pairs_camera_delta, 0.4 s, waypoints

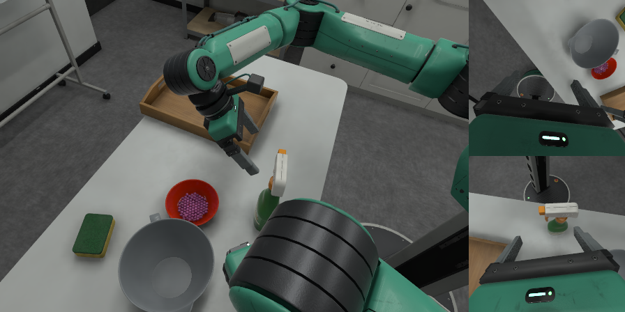R 38 -18 619, 54 59 60, -5 73 -68, 110. L 24 199 342, -9 61 79, -39 -75 53, 110. Camera 701, 9 -61 -79

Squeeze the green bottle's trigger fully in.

R: position x=+8 y=+31 z=-25 rotation rx=-0.1 ry=+8.0 rz=-0.5 | L: position x=+0 y=-2 z=-1 rotation rx=+0.0 ry=-0.1 rz=+0.1
